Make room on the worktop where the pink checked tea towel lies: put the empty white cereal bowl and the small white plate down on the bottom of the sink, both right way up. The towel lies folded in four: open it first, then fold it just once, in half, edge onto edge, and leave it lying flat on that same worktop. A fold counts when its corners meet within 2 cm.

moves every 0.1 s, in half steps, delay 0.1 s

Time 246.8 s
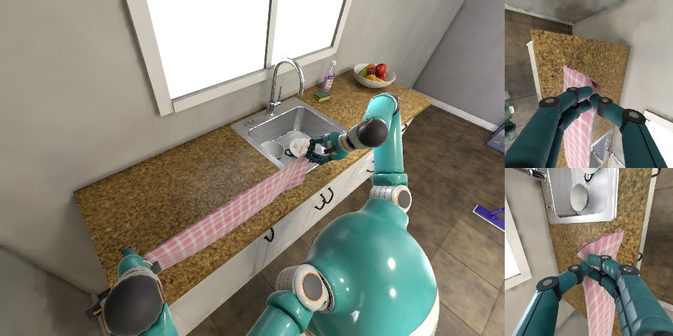C547 R559633394461579548550562439000t500494646i512504646m488503647e623604426 L443632298461579548450438561000t500509644i512497646m488498646e489647234

hold
hold
hold
hold
hold
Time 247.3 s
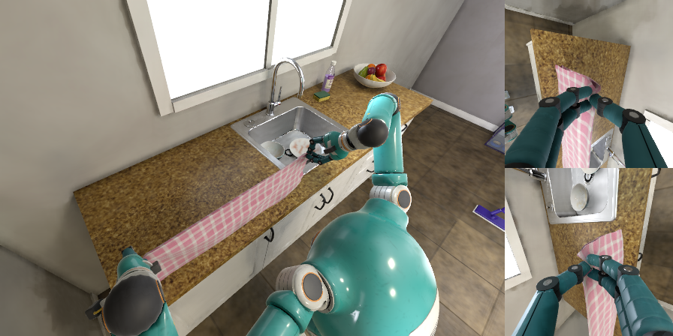C547 R559633394461579548550561439000t500494646i512504646m488503647e623604426 L443632298461579548450438561000t500509644i512497646m488498646e489647234

R500500500
hold
L500500500
hold
hold
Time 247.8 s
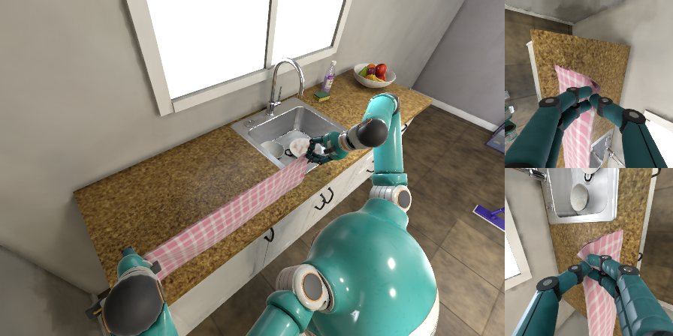C547 R559633394461579548550561439000t500494646i512504646m488503647e623604426 L443632298461579548450438561000t500509644i512497646m488498646e489647234

hold
hold
hold
hold
hold
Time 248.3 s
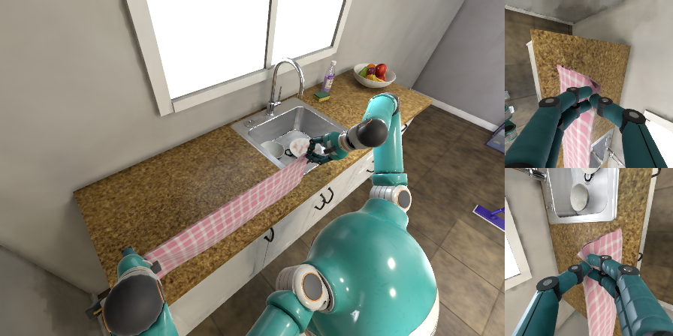C547 R559633394461579548550561439000t500494646i512504646m488503647e623604426 L443632298461579548450438561000t500509644i512497646m488498646e489647234

hold
hold
hold
hold
hold
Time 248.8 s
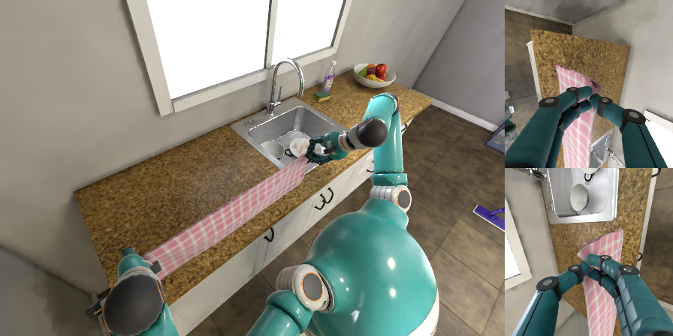C547 R559633394461579548550561439000t500494646i512504646m488503647e623604426 L443632298461579548450438561000t500509644i512497646m488498646e489647234

R496508505498500499500 L496508505498500499500
R491516511497500498500 L491516511497500498500
R487522517495500496500 L487524517494500495500
R484528521494500495500 L484528521492500494500
R481534525490500493500 L479534524492500494500
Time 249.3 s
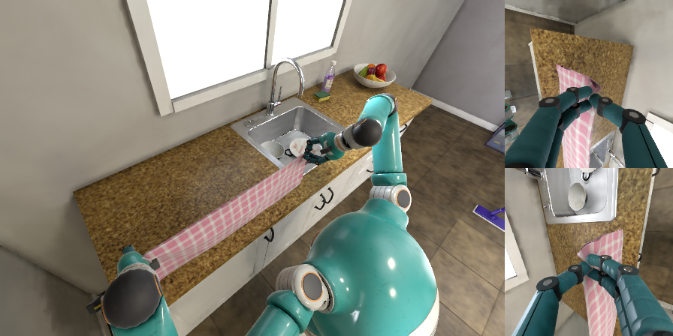C547 R558636396462581546551559438000t500494646i512504646m488503647e623606428 L441636300463581546449441563000t500509644i512497646m488498646e488646235

R477538530489500491500 L475538529490500493500
R473542535489500491500 L473542535487500490500
R470546540487500490500 L470546540487500490500
R466550542486500489500e490534520 L467550543486500489500
R464554543487500487500e488534519 L464554543486500489500
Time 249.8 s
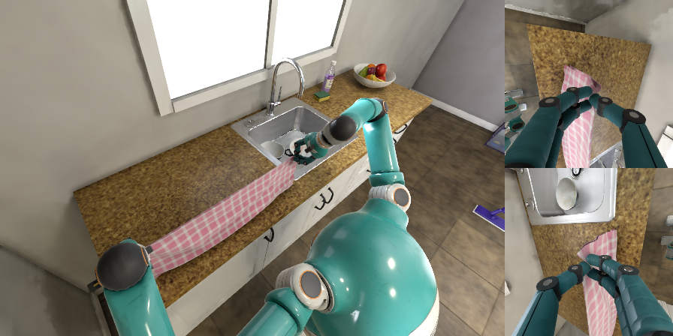C547 R551647405470588537556548432000t500494646i512504646m488503647e620615434 L434647309470588537445452568000t500509644i512497646m488498646e484643240

R463558545484500488500e484538521 L464560543486500489500
R463564545484500488500 L465564546484500488500
R465566546484500488500 L464564548484498488500
R464566548486500489500 L462566546484498488500
R461562548486500489500 L461564548486500489500
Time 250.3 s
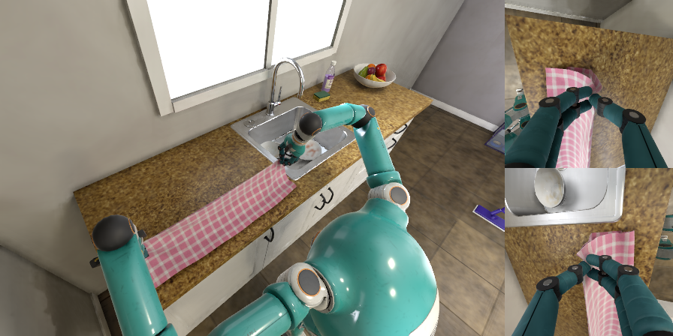C547 R541664417482596523560529426000t500494646i512504646m488503647e615626440 L424664321482595523440470574000t500509644i512497646m488498646e475639253

R461560548486500489500 L462560549484500491500
R464554548487500490500 L464554548486500492500
R466548544489500491500e476526502 L466546544489500491500
R466544542490500493500 L466544542490500493500e477504573
R464542543490500493500 L464544543490500493500
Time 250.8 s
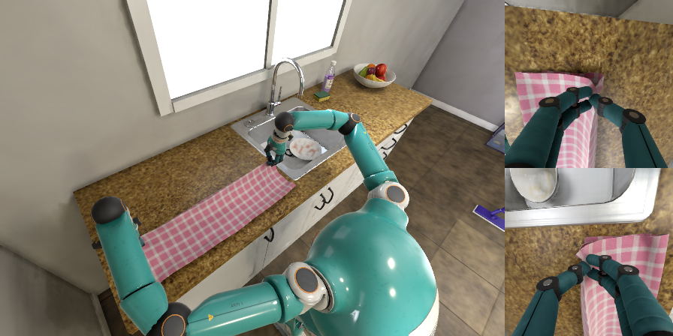C547 R531680429492599510563513423000t500494646i512504646m488503647e607636442 L414680333492599510438487577000t500509644i512497646m488498646e465640272

R463542545490500493500 L465540546490500493500
R466542544492500494500 L466542544489500494500
R471534538494500495500 L471534538492500497500
R478526529495500496500 L477526527494500498500
R487514513 L486512515
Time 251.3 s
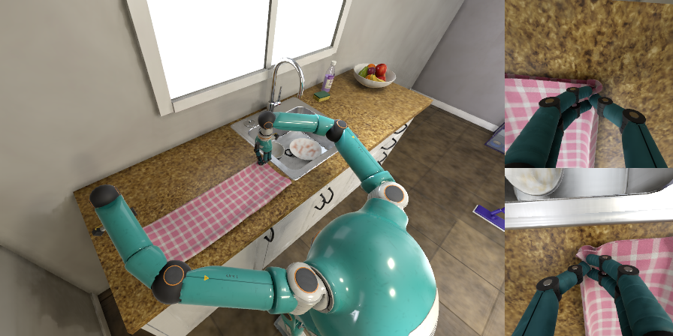C547 R522692441499600501563501423000t500494646i512504646m488503647e596644440 L405691345499600501437498578000t500509644i512497646m488498646e461644295

hold
R500500500 L500500500500500500500
hold
hold
hold
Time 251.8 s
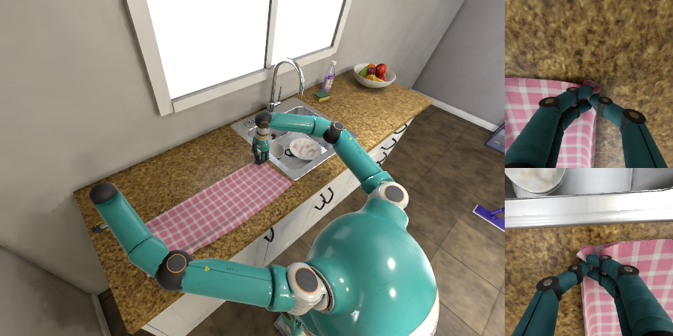C547 R520693442500600500563500423000t500494646i512504646m488503647e594645439 L403693347500600500437500578000t500509644i512497646m488498646e461645300

hold
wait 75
R507488490502500501500 L509488489502500501500
R519474479505500504500 L518474476505500504500
R528460466508500506500e538470509 L527460465508500506500
R533452460510500507500 L530454460510500507500
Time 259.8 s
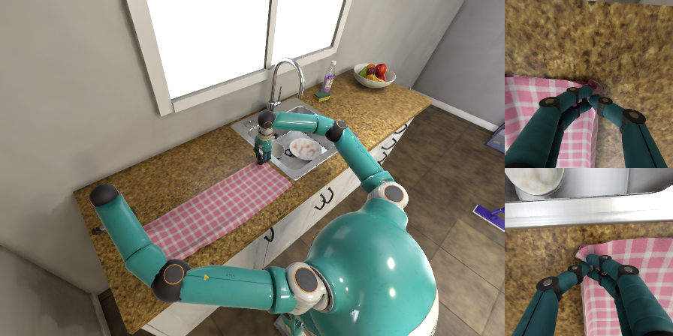C547 R523690439498600503563504423000t500494646i512504646m488503647e597644440 L406689343498600502437497578000t500509644i512497646m488498646e461643294

R533448460510500507500 L533452457511500509500
R532450459510500507500 L533452457511500509500
R533450457510500507500 L532448459512500507500
R534450458511500509500 L532448459511500506500
R534448458511500509500 L533448457511500509500
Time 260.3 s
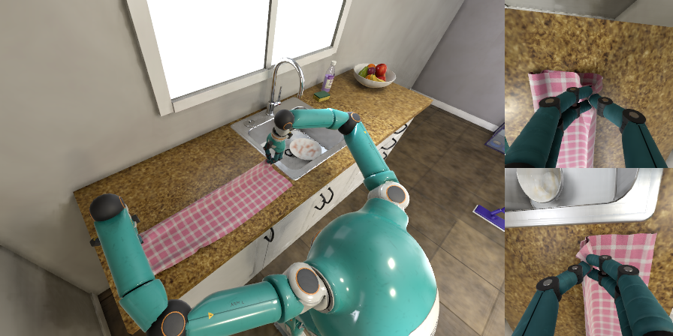C547 R532675428490599513562517424000t500494646i512504646m488503647e607635441 L415675332489599513438483577000t500509644i512497646m488498646e466639271

R534448458510500510500e529462492 L533448457513500510500
R534448458513500510500 L533446457513500510500
R534446458513500510500 L534446458513500510500
R534446458513500510500 L533446457513500510500
R534446458513500510500 L534448456514500508500
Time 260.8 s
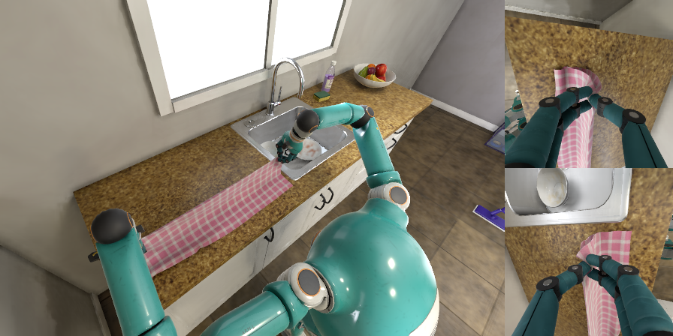C547 R542659416478594527560534427000t500494646i512504646m488503647e616623438 L425658320478594526441466573000t500509644i512497646m488498646e476639251

R534446458513500510500 L534448456516500509500e526518457
R533448457513500510500 L533448457514500511500e524518463
R530454460513500510500 L529454462513500510500
R530460465511500509500e516466479 L527460465511500509500
R527464468510502507500 L526462467510500507500
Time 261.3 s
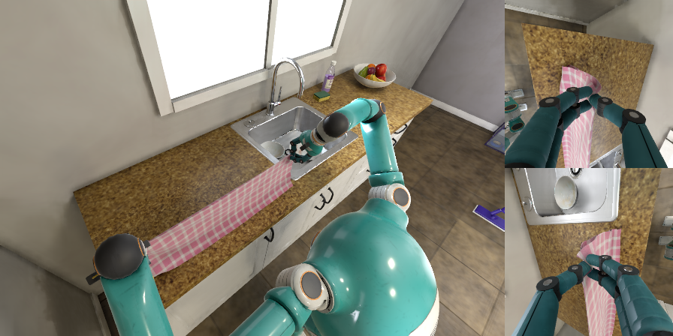C547 R550646406470588537556548432000t500494646i512504646m488503647e619616434 L433646310470588537444452568000t500509644i512497646m488498646e482643242

R527464468510502507500 L527464468510500507500
R526464467510500507500 L526464467510500507500
R527466468510500507500 L527466465510500507500
R528470466511500509500 L527470465511502509500
R528474463511500509500 L527474465511500509500
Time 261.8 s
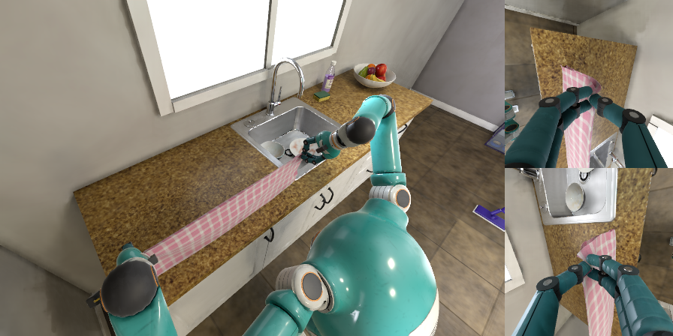C547 R558636396463580546551559438000t500494646i512504646m488503647e622606428 L441635300463580546450440562000t500509644i512497646m488498646e488647234

R526482467508500506500t500529481 L524482468510500507500
R522488474508500506500e512478481 L522488471508500506500e514520485
R521494476508500506500 L521494473506500505500
R522496474506500505500 L521496473506500505500
R521498473506500505500 L521496473508500506500
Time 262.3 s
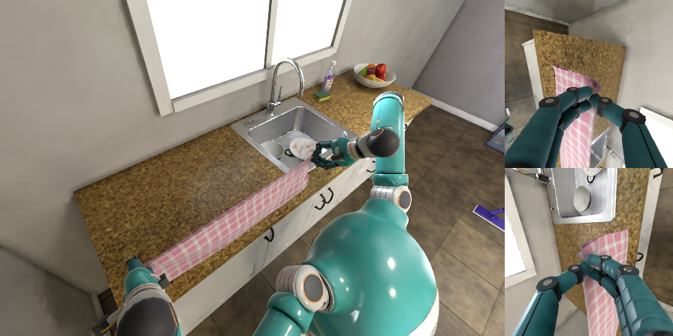C547 R564632389458574552547567442000t500494646i512504646m488504647e624601423 L447632293458575552453434558000t500508644i512497646m488498646e492651230

R519498475508500506500 L519498475508500506500
R519498479506500505500 L517500478506500505500
R515498484505500504500 L513500483505500504500
R507500490 L507498490
R502500497
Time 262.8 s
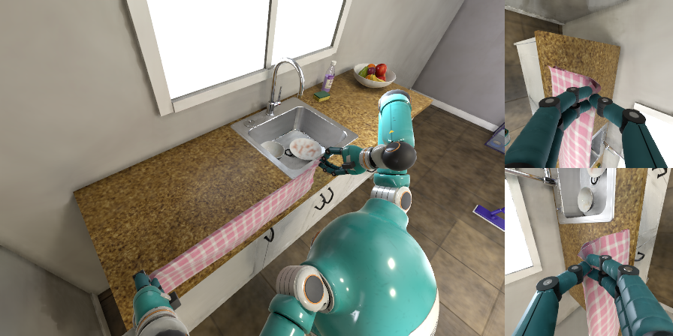C547 R568632383455569556544572447000t500494646i512504646m488504647e625597419 L452631287455569556456428554000t500508644i512497646m488498646e498657226

hold
hold
hold
hold
L499502502
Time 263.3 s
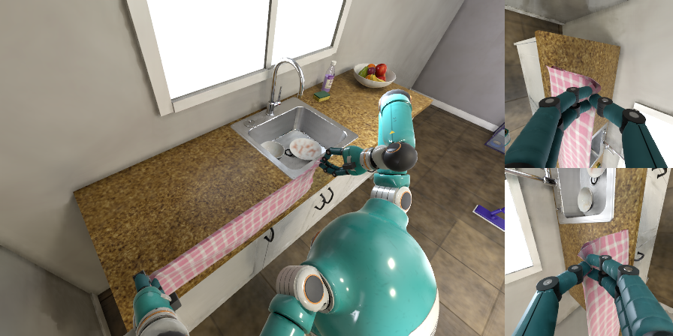C547 R569632383455569556544572446000t500494646i512504646m488504647e625597418 L452631287455569556456428554000t500508644i512497646m488498646e498657226

L496502505
hold
hold
hold
hold
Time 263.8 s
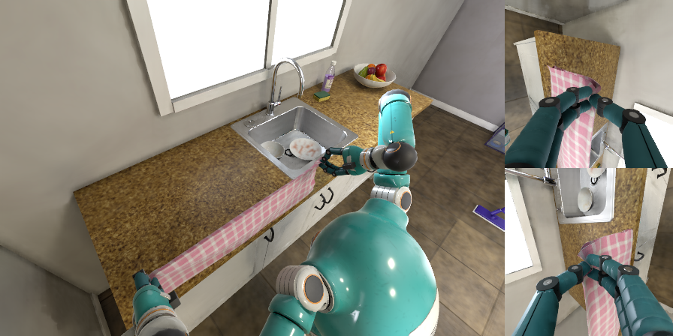C547 R569632383455569556544572446000t500494646i512504646m488504647e625597418 L451632287455570556456428554000t500508644i512497646m488498646e498657226

hold
hold
hold
hold
hold
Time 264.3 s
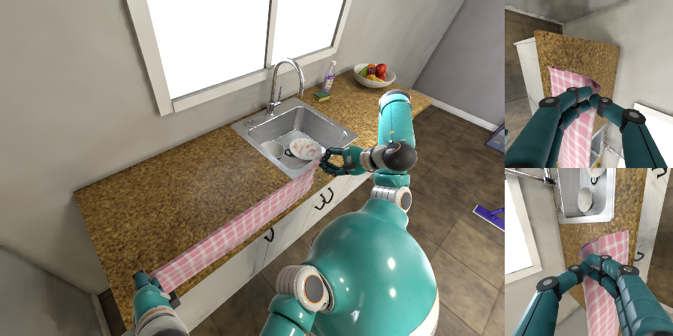C547 R569632383455569556544572446000t500494646i512504646m488504647e625597418 L451632287455570556456428554000t500508644i512497646m488498646e498657226

hold
hold
hold
hold
hold
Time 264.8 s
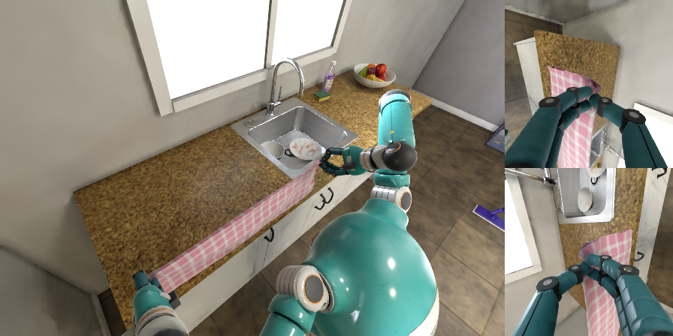C547 R569632383455569556544572446000t500494646i512504646m488504647e625597418 L451632287455569556456428554000t500508644i512497646m488498646e498657226

hold
hold
hold
R504504495 L504504495
R509510489498500499500 L507510490498500499500e500510500
R512514484497500498500 L512514484497500498500
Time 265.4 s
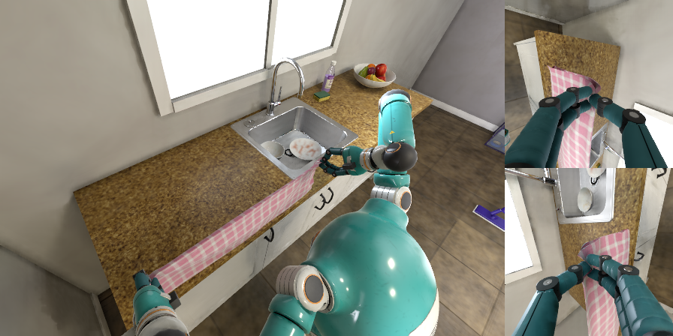C547 R569632383455569556544572446000t500494646i512504646m488504647e625596418 L452632287455570556456428554000t500508644i512497646m488498646e499657226

R515516484497500498500 L513516483497500498500
R515520484495500496500 L513520483497500498500
R513524487494500495500 L511524486494500495500
R506528492492500494500 L506528492492500494500
R501532498490500493500 L501532498490500493500
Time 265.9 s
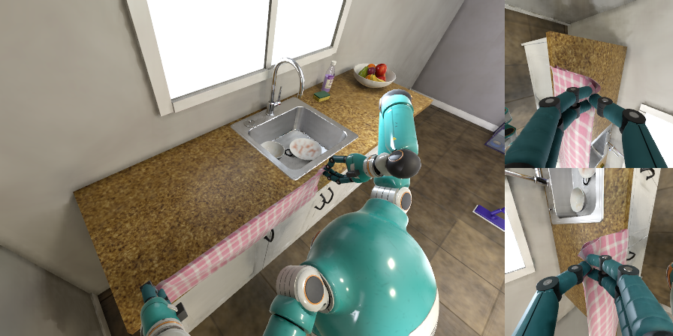C547 R573638378457573553547568443000t500494646i512504646m488504647e624596417 L455638283457574553454432557000t500508644i512497646m488498646e502661224

R499534502490500493500 L499532502490500493500e501510498
R499534502490500493500 L499534502490500493500e491512506
R499536502489500491500 L497536500489500491500e492514504
R498542503486500489500 L496542502487500490500e495506504
R498548506484500488500 L496548505484500488500e500500500
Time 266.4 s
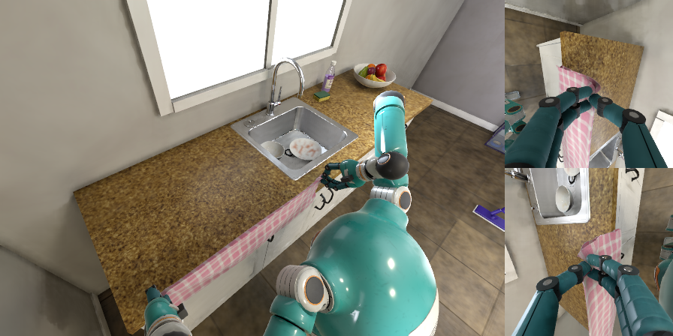C547 R572647378462580546551560438000t500494646i512504646m488504647e621599420 L455647283463580546449440562000t500508644i512497646m488498646e501663224

R496556509481500485500 L494556508481500485500e500492500
R491558511479500484500 L491558511479500484500e505480496
R487556517479500484500 L488558516479500484500e504468498
R479556527481500485500 L481556525479500484500
R472556537481500485500 L472556537481500485500
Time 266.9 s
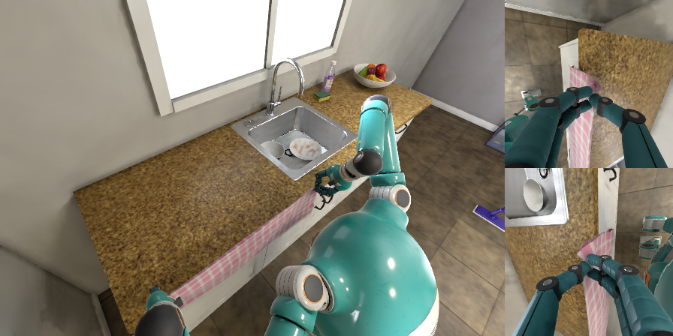C547 R570664381476593529558538428000t500494646i512504646m488503647e618612432 L453664285476593529442462572000t500509644i512497646m488498646e501657225

R464556543482500484500 L464556543483498487500
R462552546483500487500i500478488 L462552546483498487500
R461548548484500488500 L460548550484500488500e446470544
R460544552486500489500 L460544552486500489500
R457540553487500490500 L457538553487500490500
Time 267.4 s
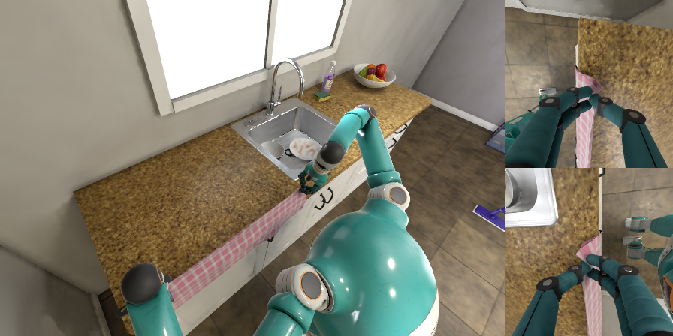C547 R562677391488598514562518424000t500494646i512504646m488503647e616626440 L444677296488598515438481576000t500509644i512497646m488498646e491650232

R456532554489500491500e499532514 L457534553489500491500
R457526556492500494500 L459526554490500493500
R456520554494500495500 L457520556492500494500
R455518556494500495500 L453518558492500497500
R453516558495500496500 L455516556494500498500
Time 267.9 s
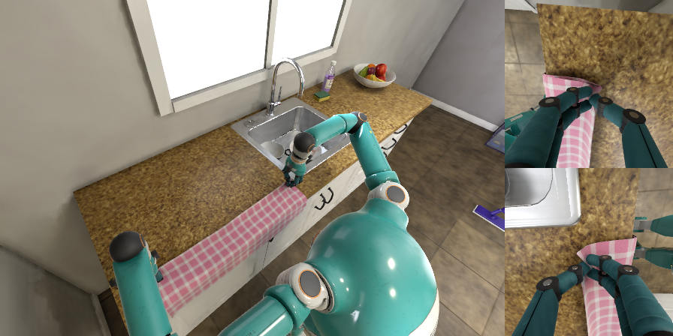C547 R548687408498600503563504423000t500494646i512504646m488503647e613638444 L431687312498600503437496578000t500509644i512497646m488498646e474641253

R457514556497500498500 L459514554497500498500
R461512551497500498500 L461512551497500498500
R464508543e484508498 L463508545
R468508538e485502496 L467506540
R470506535 L472506537
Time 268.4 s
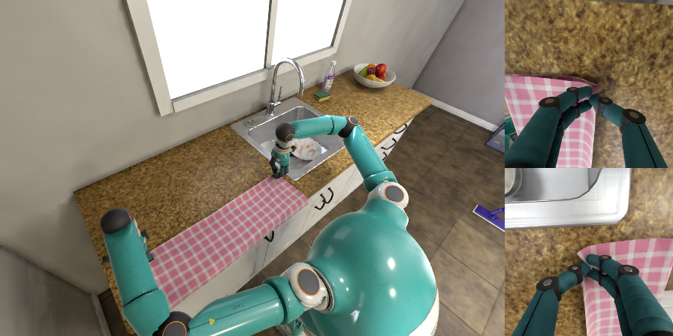C547 R538690420500600500563499423000t500494646i512504646m488503647e608641444 L421690325500600500437500578000t500509644i512497646m488498646e467640267

R470504535 L472506537e489490547
R471506538 L469506537e490494550
R471506538 L471502538
R469504537 L472506537
R470504535 L469506537
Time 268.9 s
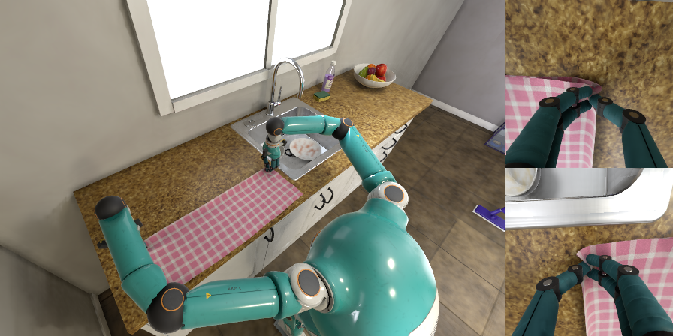C547 R530692431500600500563500423000t500494646i512504646m488503647e603643442 L413691335500600500437500578000t500509644i512497646m488498646e464639281

R472506537 L469506537
R472506537 L472506537
R474504531 L476504532
R480504523 L482504524
R490502513 L490502513
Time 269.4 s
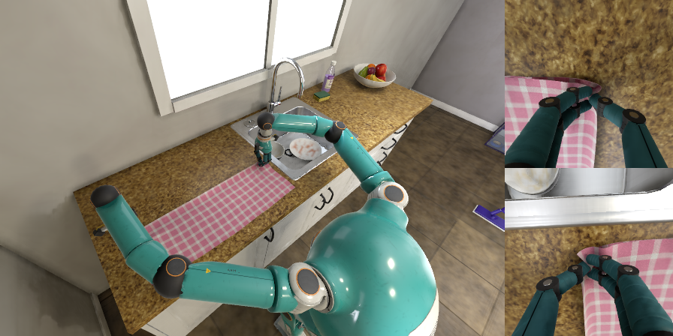C547 R521693441501600500563499423000t500494646i512504646m488503647e595645439 L404693345500600500437500578000t500509644i512497646m488498646e462642300

Re501494498
hold
R500500500
hold
hold
R499498502t500522486i500485491m500484490 L499498502t500481488i500514492m500514491
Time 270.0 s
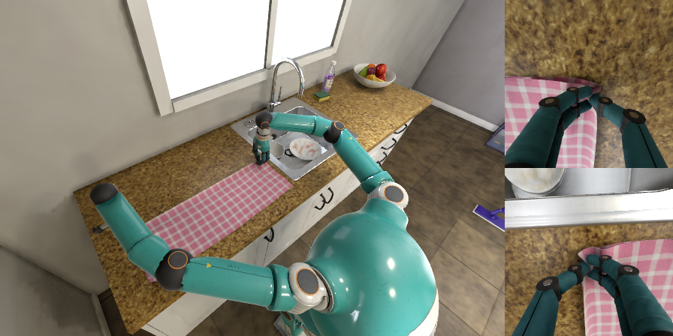C547 R521693442500600500563500423000t500494646i512504646m488503647e595645439 L404693346500600500437500578000t500509644i512497646m488498646e462642300

R499496502t500502496i500503498m500502497 L499496502t500498497i500496498m500496498
R499496502t500484499i500518500m500518499 L498496503t500514501i500481501m500480501
R499496502t500479500i500520501m500521500 L498496503t500518502i500478501m500477501
R499496502t500479501i500521501m500521501 L499496502t500519502i500480502m500479501
R497494500t500490501i500510501m500511501 L499494502t500509501i500491501m500490500
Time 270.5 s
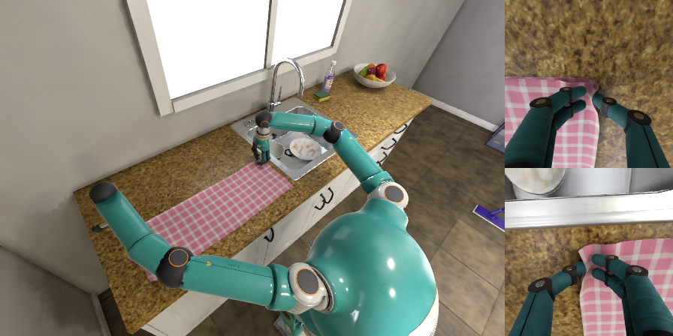C547 R520692442500600500563500423015t500483645i512516646m488515646e594644439 L403692347500600500437500578016t500518645i512484646m488484646e462642302

R496494502i500503500m500503500 L499494502m500497500
R498496503t500501500 L499496502
R499496502t500501500m500499500 L498496503t500499500
R499494502i500499500 L498496503
hold
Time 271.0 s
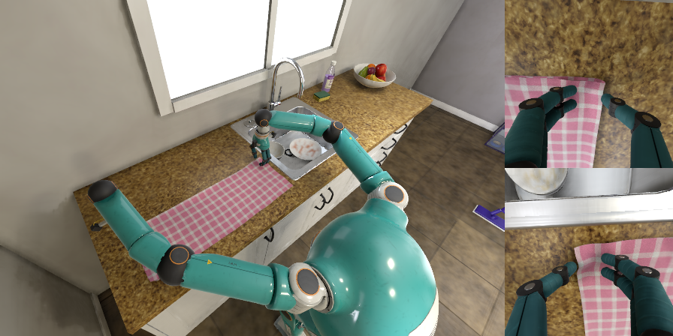C547 R520691443500600500563500423035t500474645i512526647m488525646e593644438 L403691347500600500437500578035t500527646i512475647m488475647e462641303

hold
hold
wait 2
R500474500 L501472498
R502448497 L505448494500496500500
R511444489 L519448475498484496500
